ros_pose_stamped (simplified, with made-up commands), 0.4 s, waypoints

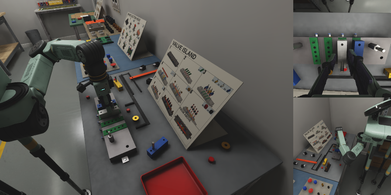R 492 47 84, 0 0 -100, 0 100 0, 33. Base. Camera 481 -460 517, 27 72 -64, 91 -40 -6
pose: {position: {x: 0.4917, y: 0.0472, z: 0.0843}, orientation: {x: 0.000, y: 1.000, z: -0.002, w: 0.001}}
gripper: {position: 0.0327}
base: {forward: 0.0000, left: 0.0000, turn_left: 0.000}

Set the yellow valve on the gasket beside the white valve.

pose: {position: {x: 0.5024, y: 0.0712, z: 0.1423}, orientation: {x: -0.097, y: 0.995, z: -0.003, w: -0.002}}
gripper: {position: 0.0417}
